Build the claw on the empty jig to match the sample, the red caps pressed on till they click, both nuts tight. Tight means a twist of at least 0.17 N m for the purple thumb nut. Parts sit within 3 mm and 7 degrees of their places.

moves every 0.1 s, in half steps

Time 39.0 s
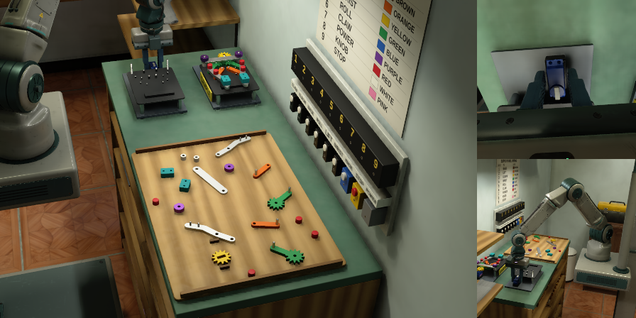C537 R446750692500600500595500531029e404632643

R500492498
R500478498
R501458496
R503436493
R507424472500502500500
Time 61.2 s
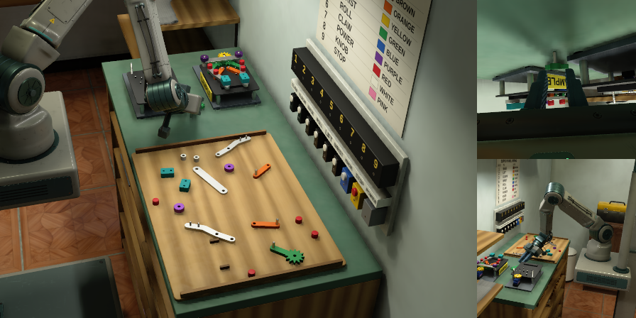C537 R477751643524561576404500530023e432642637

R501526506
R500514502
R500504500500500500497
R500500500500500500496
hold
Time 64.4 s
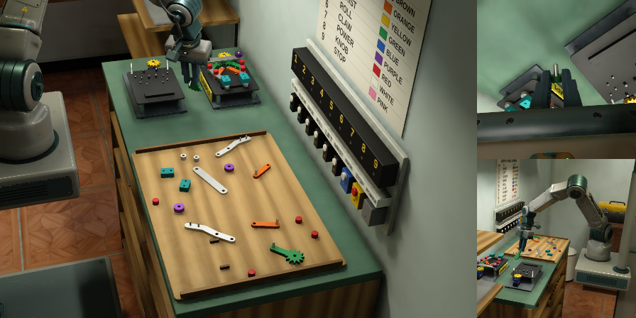C537 R477730642504599515404500528013e398629642

R499472496469500507500
R500478498483500505500
R500488498
hold
R500500500
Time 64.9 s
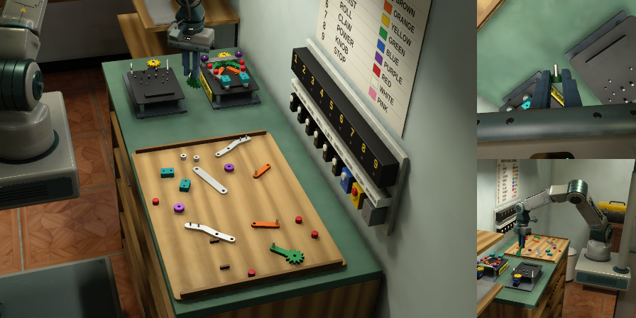C537 R477725642500600500404500528013e395633646

hold
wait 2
R505492495500490500500
R512482486500478500500
R527476467500450500500
R542478450500424500500
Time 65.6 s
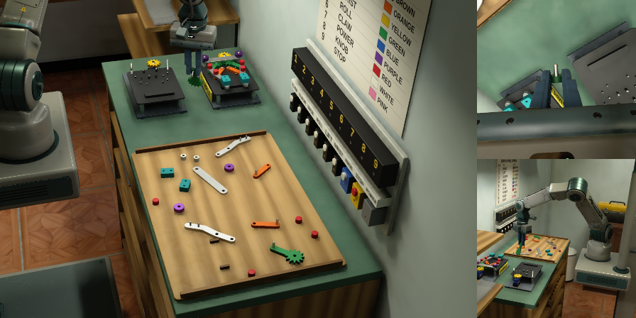C537 R480722639501600500400501510013e398630643

R551484441500408500500e559470451
R552488438500404500500e561474451
R552492438500402500500e560478449
R554496436500402500500e562482447
R554498436500400500500e560488447
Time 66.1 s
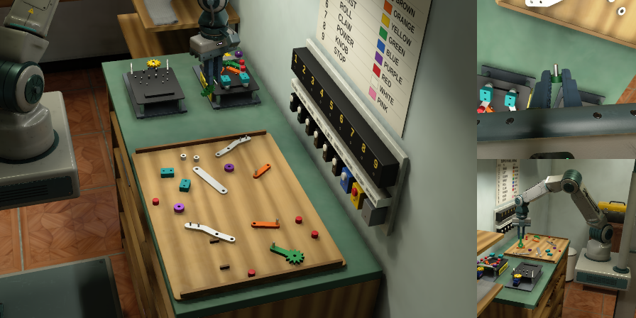C537 R493719623500600500428500431013e414623629

R554500438500400500500e558492449
R552502438500400500500e556496450
R554504438500402500500e554500450
R552508438500402500500e554504450
R552512438500402500500e553508452
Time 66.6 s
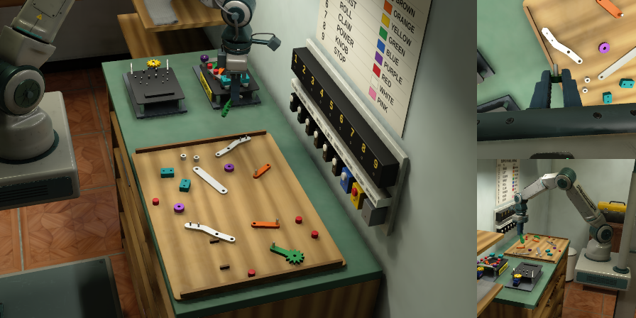C537 R507720606500600500509500400013e429622616

R545516446500414498500e548510459
R537520457500430498500e541512467
R522518474500456500500e527510479
R510514488500480500500e515508491
R504508497
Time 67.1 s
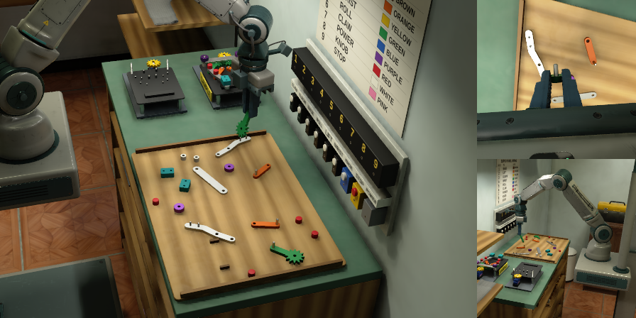C537 R515725596500600500558500419013e438625608

hold
R500500500500500500500
hold
hold
hold
R500500500505500493500
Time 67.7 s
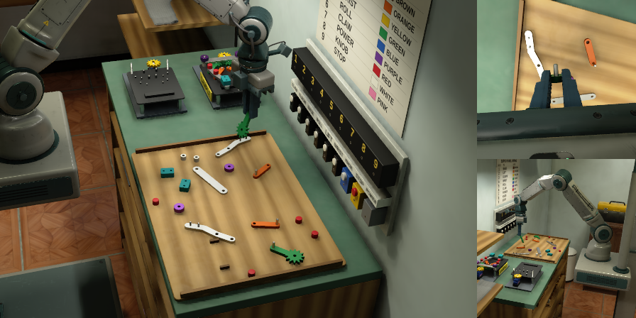C537 R515725597501600500558500419013e438625608

R500500500511500484500
R500498500522500472500
R503498504530500460500
R504498501535500455500
R502498502535500454500
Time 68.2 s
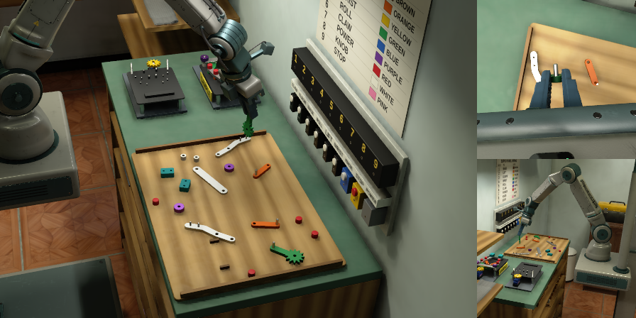C537 R516725597531592523558500419013e431616596

R502498500529500458500
R502500500525500465500
R502508502522500472500
R500520502520500474500
R500524502520498472500
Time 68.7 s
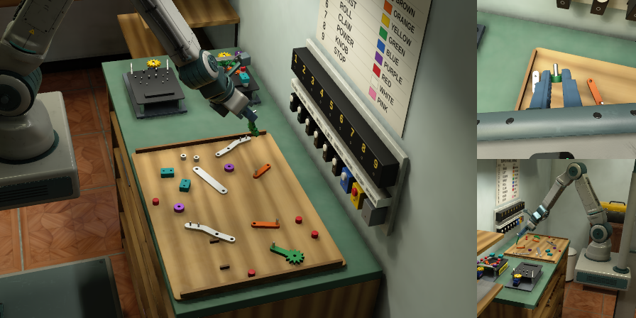C537 R516727597555573540558500419013e430613577

R502530502521500470500
R504538497521500470500
R504542497514500477500
R504544497508502486500
R500538500
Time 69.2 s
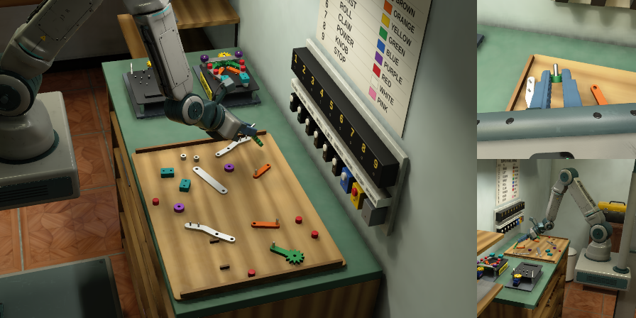C537 R517738597568556548558500418013e443622576

R500530500
R500516500
R500506500
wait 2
R500502500
R498504500498498502500
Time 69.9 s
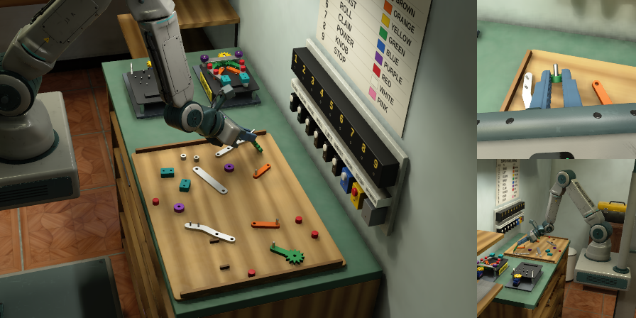C537 R517741597568556548558499418013e447626577

R493506497493498509500
R488510492489500516500
R486514490485500521508
R486514492484500523500
R488514492484500523500
